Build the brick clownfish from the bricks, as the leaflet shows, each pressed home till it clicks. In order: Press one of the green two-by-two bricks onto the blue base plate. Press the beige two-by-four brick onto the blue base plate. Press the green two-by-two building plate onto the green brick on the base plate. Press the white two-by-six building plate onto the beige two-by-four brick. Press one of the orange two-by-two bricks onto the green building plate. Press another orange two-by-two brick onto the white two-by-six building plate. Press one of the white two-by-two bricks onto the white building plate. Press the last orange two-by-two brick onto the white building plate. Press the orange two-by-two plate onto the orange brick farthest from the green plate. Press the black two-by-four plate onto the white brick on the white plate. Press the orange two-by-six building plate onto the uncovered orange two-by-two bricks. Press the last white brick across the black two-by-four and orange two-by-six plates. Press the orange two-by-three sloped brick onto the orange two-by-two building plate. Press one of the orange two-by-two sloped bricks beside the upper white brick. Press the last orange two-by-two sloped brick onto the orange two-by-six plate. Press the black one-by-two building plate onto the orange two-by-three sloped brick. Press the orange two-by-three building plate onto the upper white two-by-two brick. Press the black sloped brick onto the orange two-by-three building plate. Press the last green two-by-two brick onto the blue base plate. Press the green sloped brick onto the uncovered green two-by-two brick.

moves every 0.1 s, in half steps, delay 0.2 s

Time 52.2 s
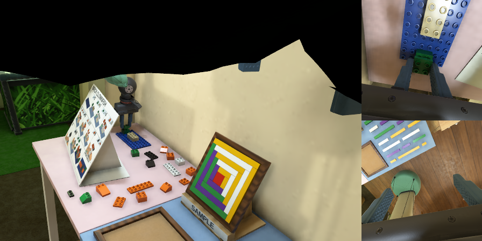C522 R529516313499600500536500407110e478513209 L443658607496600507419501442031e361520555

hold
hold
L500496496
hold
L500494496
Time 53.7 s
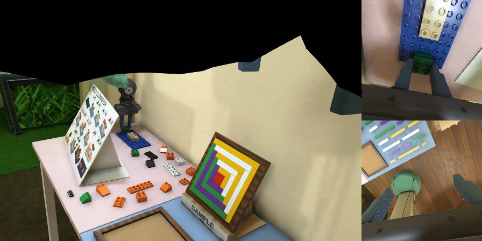C522 R528516313499600500536500407110e478513209 L443659607496600507419501442031e362521555

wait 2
L499500497
L499502497
L499508497
L499512497
L499512497
L499512497
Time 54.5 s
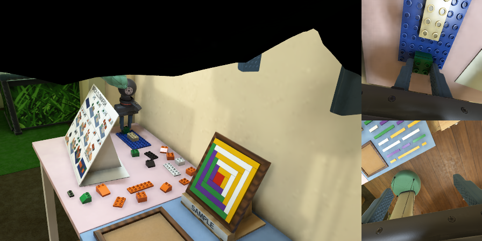C522 R528516313499600500536500407110e478513209 L443659607496600507419501442031e362522555

hold
L499510497
L499506497
L499502497
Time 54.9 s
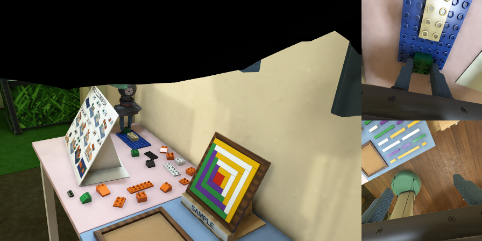C522 R528516312499600500536500407110e478513210 L443660607496600507419501442031e363523555

L499500497
hold
hold
L499496497
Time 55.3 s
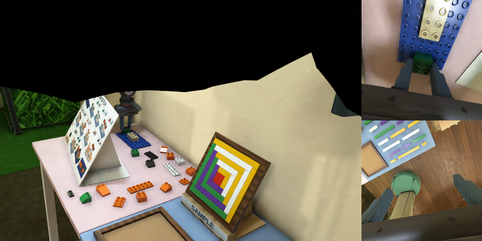C522 R529516313499600500536500407110e478513210 L443660607496600507419501442031e362522555

hold
hold
hold
hold
